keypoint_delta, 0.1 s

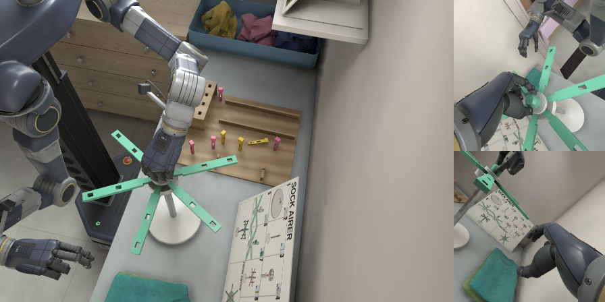R -331 845 188, 56 81 -17, 82 -57 0, 70, tips 15 4 125, 24 89 126, 6 89 125, -10 40 66, -21 39 60. L -141 763 395, 0 100 -1, 53 1 85, 9, tips 2 -30 125, 29 -61 126, 7 -45 70, -10 -41 62, -21 -41 56. Base. Camera 1893, 3 86 51, 100 -3 0

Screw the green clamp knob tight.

R500500500497503500504498500t500500500i500500500m500500500r500500500l500500500 L500500500496500492505501507t495498500i503502500m500500499r500500500l500500499 B500500500
